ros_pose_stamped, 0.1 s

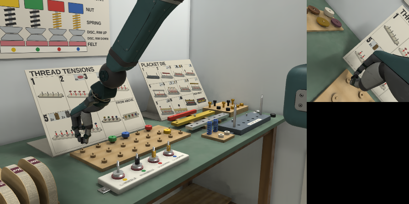R 729 188 59, 2 0 -100, 97 25 2, 1, tips 15 35 124, 16 59 125, 6 44 67. Camera -18 574 341, 72 -66 -20, -68 -74 0
pose: {position: {x: 0.7290, y: 0.1883, z: 0.0589}, orientation: {x: 0.612, y: 0.791, z: 0.009, w: 0.007}}
gripper: {position: 0.0012}
thumb: {thumb_x: 0.0151, thumb_y: 0.0352, thumb_z: 0.1244}
index: {index_x: 0.0159, index_y: 0.0590, index_z: 0.1254}
middle: {middle_x: 0.0063, middle_y: 0.0439, middle_z: 0.0665}

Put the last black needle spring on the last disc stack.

pose: {position: {x: 0.6951, y: 0.1906, z: 0.0737}, orientation: {x: 0.606, y: 0.795, z: 0.008, w: 0.007}}
gripper: {position: 0.0000}
thumb: {thumb_x: 0.0157, thumb_y: 0.0400, thumb_z: 0.1231}
index: {index_x: 0.0162, index_y: 0.0543, index_z: 0.1239}
middle: {middle_x: 0.0062, middle_y: 0.0438, middle_z: 0.0663}
